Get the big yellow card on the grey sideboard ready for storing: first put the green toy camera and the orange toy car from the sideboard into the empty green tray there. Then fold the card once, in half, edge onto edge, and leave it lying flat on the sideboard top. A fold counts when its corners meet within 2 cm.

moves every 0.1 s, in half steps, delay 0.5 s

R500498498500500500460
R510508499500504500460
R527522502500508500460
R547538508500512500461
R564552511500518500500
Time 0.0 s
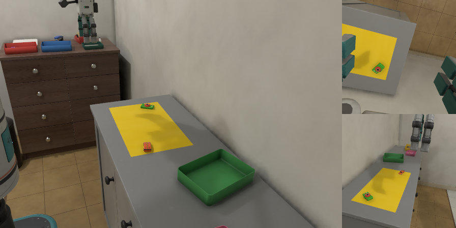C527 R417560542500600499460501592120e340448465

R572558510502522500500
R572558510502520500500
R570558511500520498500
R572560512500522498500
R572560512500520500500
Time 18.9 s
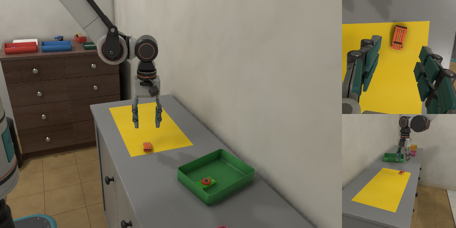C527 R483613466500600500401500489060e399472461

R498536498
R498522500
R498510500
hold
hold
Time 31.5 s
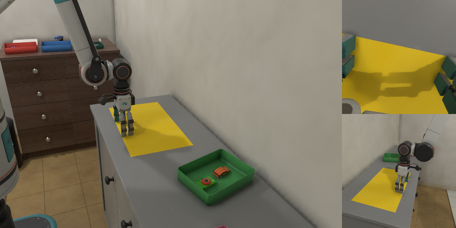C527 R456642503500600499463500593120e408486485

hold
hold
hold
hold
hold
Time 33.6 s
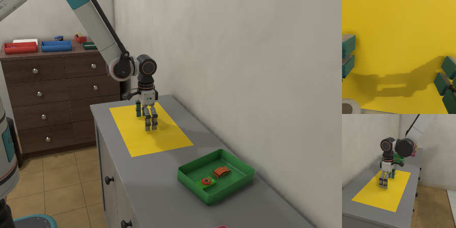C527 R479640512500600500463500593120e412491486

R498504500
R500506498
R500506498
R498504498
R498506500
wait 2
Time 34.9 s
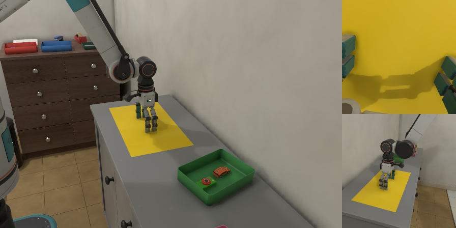C527 R479642512500600500463500593120e413493487

R500506498502500498490
R498508500500500500490
R498510500500500500490
R500510498502500498490
R500512498502500500490
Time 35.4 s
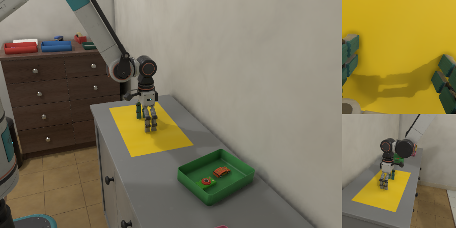C527 R479641512500600499463500593112e412493487

R498512500500500500490
R498514500502500500490
R500512498502500500490
R500508500
R500506500
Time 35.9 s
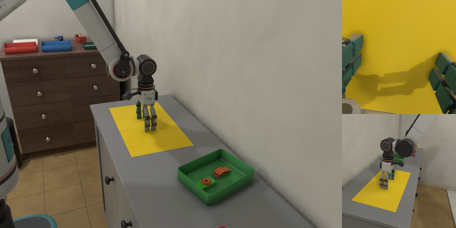C527 R479640512500600500464500593104e412492486

R498506500
R498506500
hold
R498506500502500500495
hold
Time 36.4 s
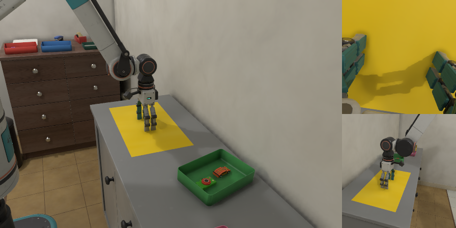C527 R479639512500600500464500593098e412491486

hold
hold
hold
R492486497502498500525
R479468493
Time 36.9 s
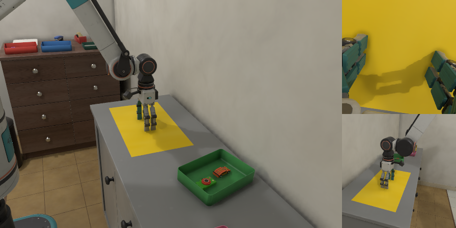C527 R479639512500600500464500593095e411491486

R457470482
R436484474
R429496471
R431504471
R444516475
R459526483498500500500
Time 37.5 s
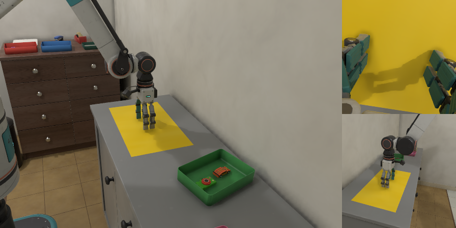C527 R477636511500600500463500593093e409488485

R479528491
R494522497
R500512498
hold
hold
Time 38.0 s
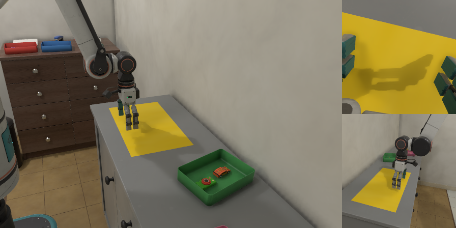C527 R460636504501600501463500593120e405482483

hold
R498502500
R498506500
R500508498
R500510498
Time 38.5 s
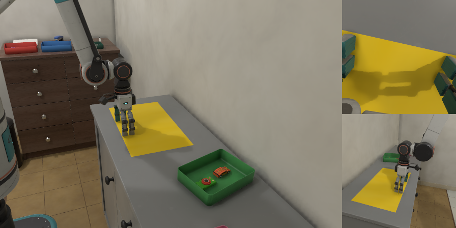C527 R457641503501600500463500593120e407485485

hold
hold
R500508500500500500490
R500506500500500500490
R500506498502500500490
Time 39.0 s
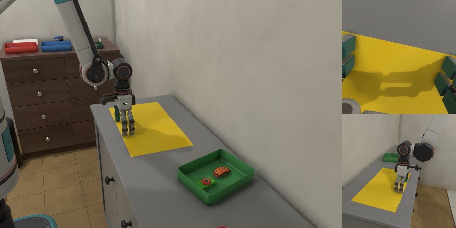C527 R457642503500600500463500593120e408486485

hold
R500508500500500500490
R498508500500500500490
R500510498502500500490
R500510498502500500490
R500510500
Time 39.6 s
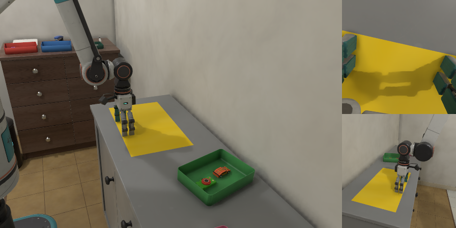C527 R457641503500600500463500593117e408486485

hold
hold
R500510500500500500490
hold
R500510498
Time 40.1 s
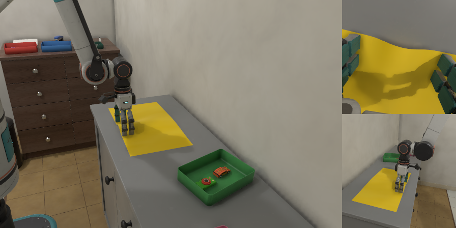C527 R457640503500600500463500593111e407485484

R500508498
R500508498500500500492
hold
hold
R498510500500500500490
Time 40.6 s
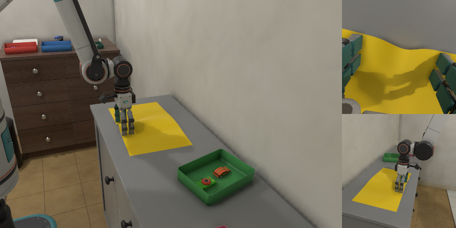C527 R457640503500600500463500593107e407485484

R498508500
hold
R500510498
R500508498
hold
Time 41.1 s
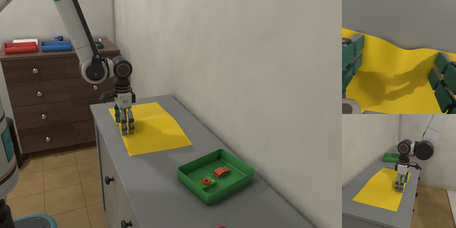C527 R457640503501600500463500593103e407484484

hold
R508488503500500500521
R519472507
R540474515
R560482522
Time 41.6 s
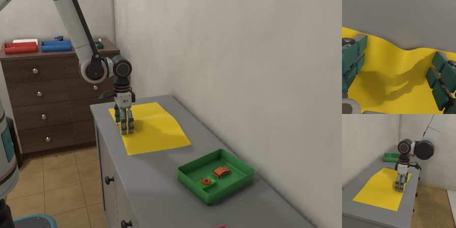C527 R457639503501600500463500593098e406484484

R570492525
R568500525
R557510520
R542520514
R521524507
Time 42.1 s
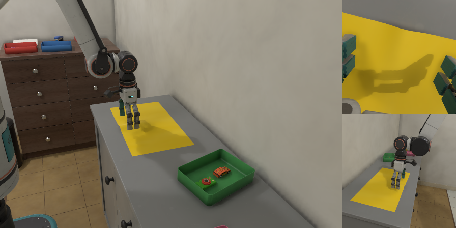C527 R464635506501600500463500593119e405482484

R506520501
R500510500
hold
R498498498
hold
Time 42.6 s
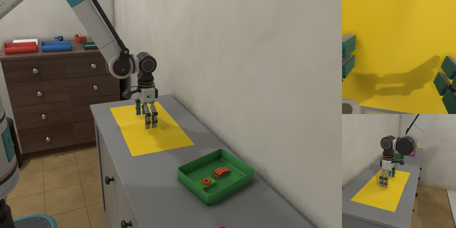C527 R479638512500600500463500593120e410490486

hold
R498500502
R496502503
R496504503
R498506500
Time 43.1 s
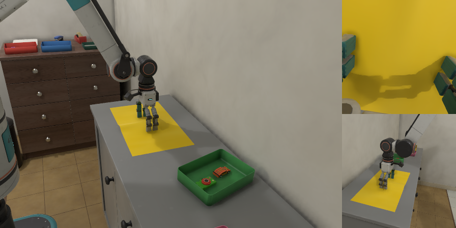C527 R480640512501600500463500593120e412492486

R500506498
R500506498
hold
hold
R500506498500500500490
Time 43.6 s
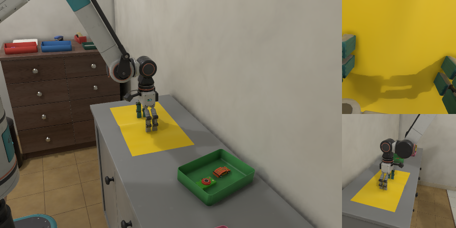C527 R479642513501600500463500593120e412493487

R500504498500500500490
R500502498500500500490
R500504500502500500490
R500506500502500500490
R498506500500500500490
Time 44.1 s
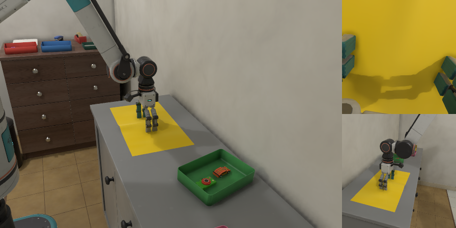C527 R479642513500600500463500593120e413493487

R498508500500500500490
R500510498502500500490
R500510498502500500490
R500512500500500500490
R498514500500500500490
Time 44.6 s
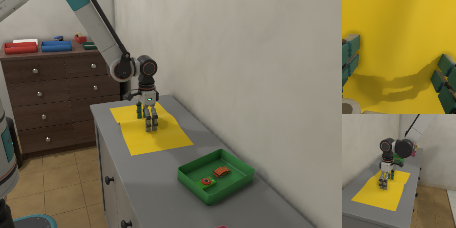C527 R479640512500600500463500593111e412493487

R500514500502500500490
R500516498500500500490
R500516500500500500490
R500516500
R500510498
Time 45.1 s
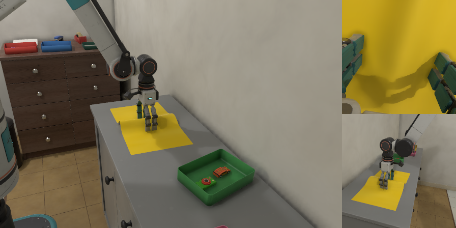C527 R479640513500600500463500593103e412492487

R500506498
R498506500
R498504500
hold
R498506498502500500496
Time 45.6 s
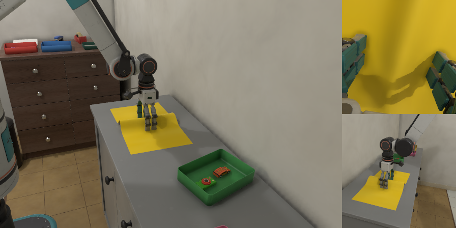C527 R479639513500600500463501593098e412492487

hold
hold
R500506500
hold
hold
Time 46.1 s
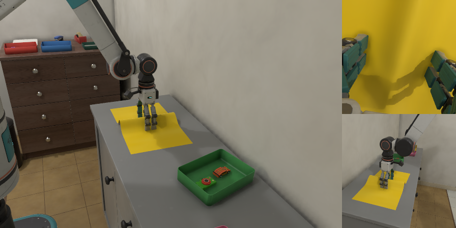C527 R479639513501600500463501593095e411491487

R498500500500500500490
R498492500
R498494500
R498496498502500502497
hold
R500498498500500500500
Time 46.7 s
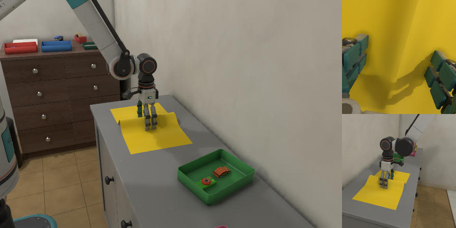C527 R479638512501600500463501593092e411491487

hold
hold
R498496498500500500490
R498494498
R500494500
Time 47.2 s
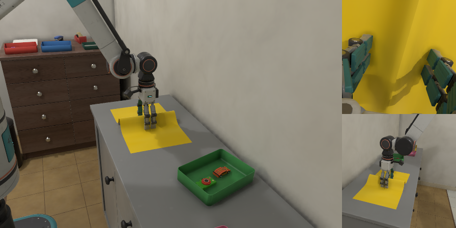C527 R479637513500600500463500593084e411490486

R500494500
hold
hold
hold
R498496498500500500490
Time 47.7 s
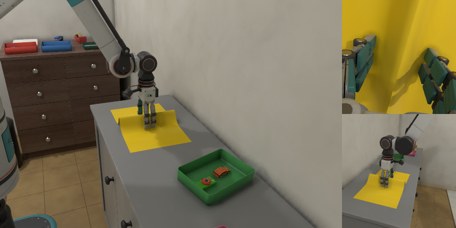C527 R479637513500600500463500593075e410490486

R498490498500500500490
R498488498502500500490
R500492498502500500497
R500494498
hold
hold
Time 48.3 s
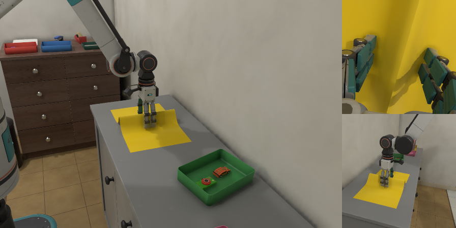C527 R479636513500600500463501593070e410489486

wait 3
R500492500500500500490
R500484500500500500490
R498476498500500500490
R498474498500500500490
R498474498
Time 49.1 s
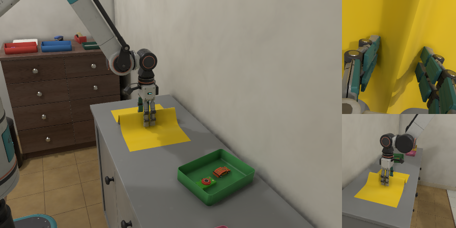C527 R479634513500600500463500593064e409488486

R498474498
R498482498
hold
hold
R500474500500500500490
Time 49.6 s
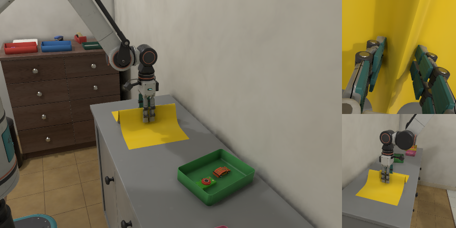C527 R479629513500600500463500593046e407485485

R500450498500500500490
R498438498500500500490
R498436498
R498436498500500498490
R498436498500500498490
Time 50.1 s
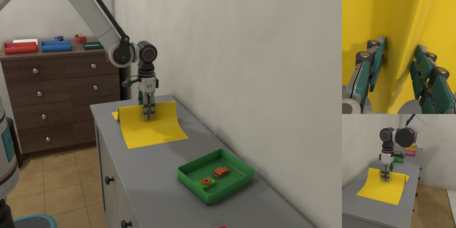C527 R479626513500600500463500593046e405483484

R498436500500500500490
R500440500500500500490
R500454498500500500490
R498468498502500500491
R498482498502500500495
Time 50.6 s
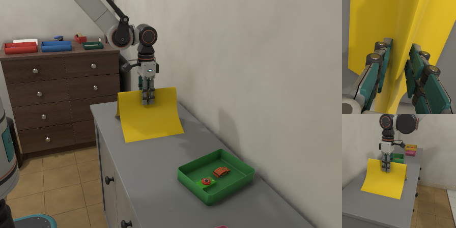C527 R479609513500600500463500593027e397474481

hold
hold
hold
hold
hold
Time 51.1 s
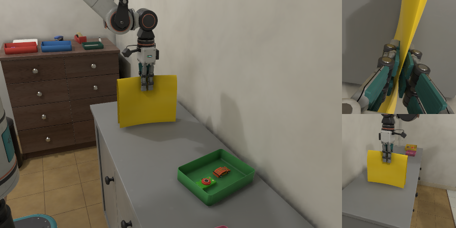C527 R479597513500600500463500593004e390467478

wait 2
R501498494485500494500
R503498490470500488500
R503502490462500485500
R502508488455500482500
R505520489453500480500
R503530492453500480500
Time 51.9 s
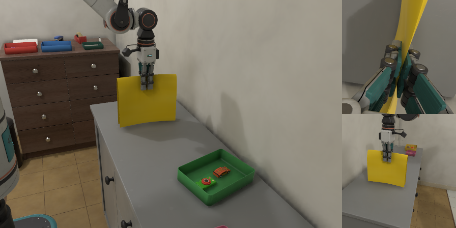C527 R479597513500600500463500593002e389467478

R501536494453500482500
R499540496453500482500
R500554498453500480500
R500566500455500482500
R498570502460502485500
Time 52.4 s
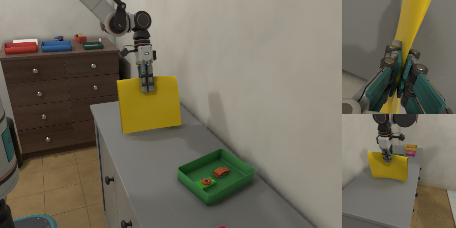C527 R480600510515593465466538586002e390471488

R498564502466502487500
R498550500474500489500
R498532500483500494500
R498514498
hold
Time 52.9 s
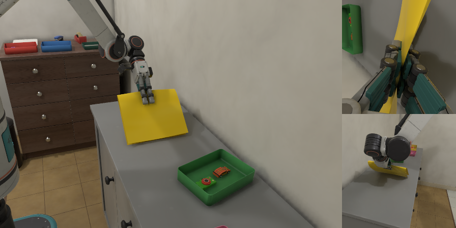C527 R481614509529565430476576561002e400491507

hold
R500498498
hold
hold
hold
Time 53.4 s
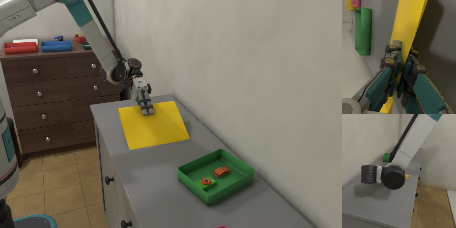C527 R480626510533547418483588544002e406510517

R500498498500500498540
R500498498500500498540
R498498498500500500540
R498498498500500500540
R500496498500500500540
R500496498500500500540
R500498498500500500531
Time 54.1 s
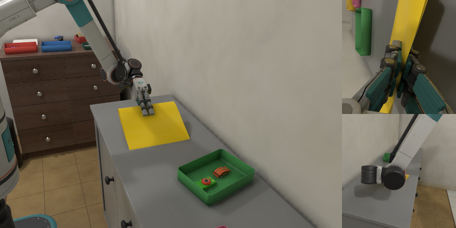C527 R481626510533547418483588544003e406510517

R498498498
hold
hold
hold
hold
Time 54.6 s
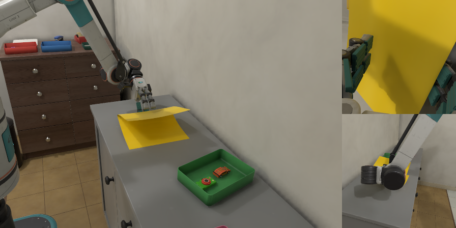C527 R480626510533546418483589543089e406510517

hold
R501502494515500506500
R503506490532500512500
R504506485541500517500
R504508485545500518500
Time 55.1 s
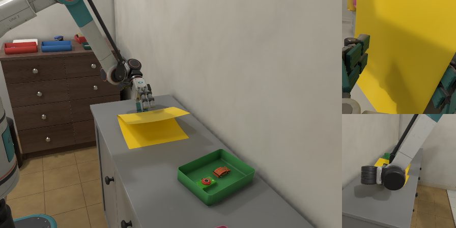C527 R480626510533546418483589543091e406510517

R502512488547500518500
R501516492549500518500
R501516496549500518500
R500516498547498518500
R498514500545498516500
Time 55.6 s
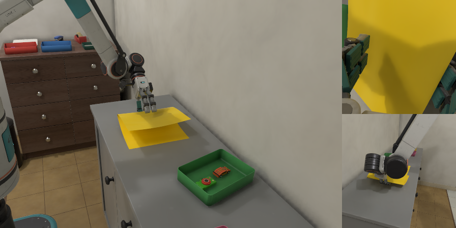C527 R481628508527567431475574562091e406502511

R498512500540500515500
R498508500532500512500
R500506500523500509500
R500502500513500506500
R500500498
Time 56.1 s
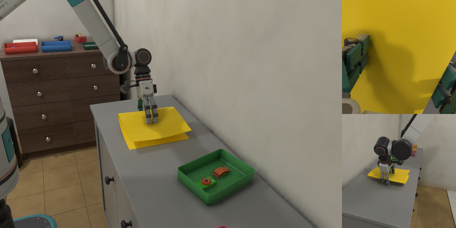C527 R482633507513594467465535587091e407491495

hold
hold
R498496498500500500529
hold
hold
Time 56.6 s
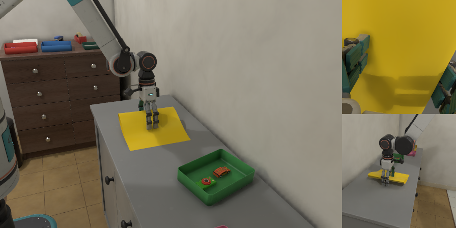C527 R482636507505599489463512592091e410489487

hold
hold
hold
hold
hold
hold
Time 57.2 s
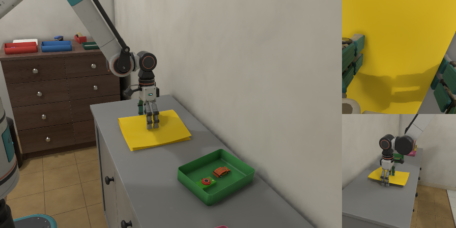C527 R482636507505599488463512592112e410489487

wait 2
R495472509506500501500
R490446517513500504500
R485430524515500506500
R486426532515500504500
R485430534508500503500
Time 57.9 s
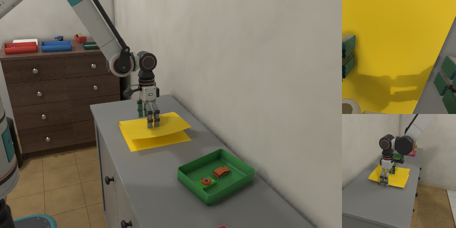C527 R482636507505599489463512592120e410489487

R485440534
R488458528
R493472519
R495484509502500500500
hold
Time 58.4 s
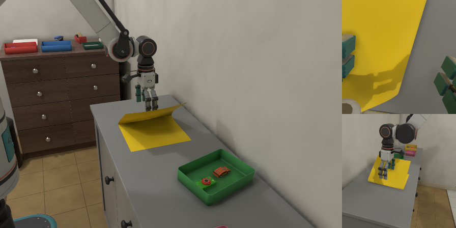C527 R479620514501600499463501593120e402480484

hold
hold
hold
hold
hold
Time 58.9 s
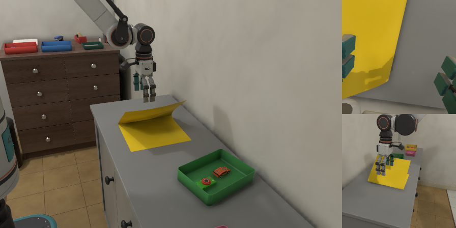C527 R476612520500600500463500593120e396474484

R521504507500500500460
R547512516500500500460
R566520523500500500460
R570526525
R557544520500498498460
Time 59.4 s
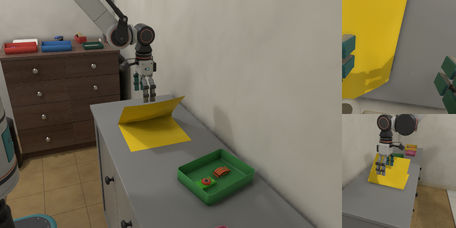C527 R476612520500600500463500593120e396474484

R536562513500498498460
R517568506502500498460
R504562499502500500460
R498548498500500500460
R498534498500500500469
